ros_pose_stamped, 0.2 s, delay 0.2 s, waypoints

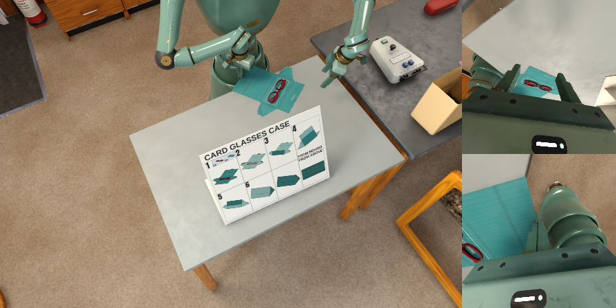R 247 -113 14, 0 0 -100, -82 -57 0, 0. L 481 145 88, -22 -30 -93, 79 -62 2, 72. Base. Camera 1178 -553 1201, -45 17 -88, 45 89 -6
right_pose: {position: {x: 0.2472, y: -0.1131, z: 0.0143}, orientation: {x: 0.885, y: -0.465, z: 0.000, w: 0.001}}
right_gripper: {position: 0.0003}
left_pose: {position: {x: 0.4812, y: 0.1450, z: 0.0884}, orientation: {x: 0.883, y: 0.428, z: -0.167, w: 0.092}}
left_gripper: {position: 0.0720}
base: {forward: 0.0000, left: 0.0000, turn_left: 0.000}

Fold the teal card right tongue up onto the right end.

right_pose: {position: {x: 0.2476, y: -0.1131, z: 0.0149}, orientation: {x: 0.882, y: -0.470, z: -0.001, w: 0.001}}
right_gripper: {position: 0.0163}
left_pose: {position: {x: 0.4815, y: 0.1453, z: 0.0882}, orientation: {x: 0.881, y: 0.432, z: -0.167, w: 0.092}}
base: {forward: 0.0002, left: 0.0000, turn_left: 0.000}
